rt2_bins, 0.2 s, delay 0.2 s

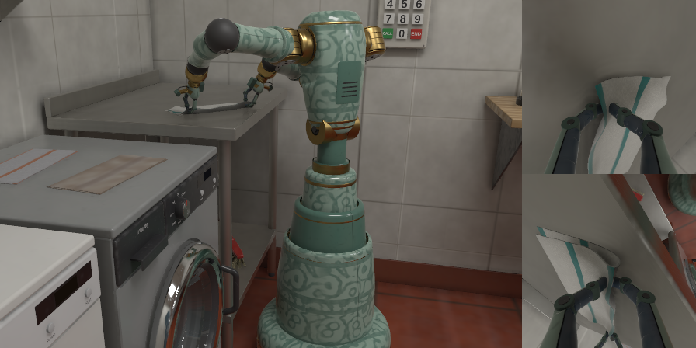R 263 169 917, 40 33 -85, -89 -8 -45, 0, tips 0 -5 93, 0 3 95. L 256 385 918, 46 1 -89, 88 16 45, 0, tips 0 4 93, 0 -4 95. Camera -1227 1028 1226, 81 -50 -31, -52 -85 1

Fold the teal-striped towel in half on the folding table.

0 125 127 129 128 128 128 255 128 113 137 128 146 144 125 127 129 128 128 128 255 128 142 138 128 111 145
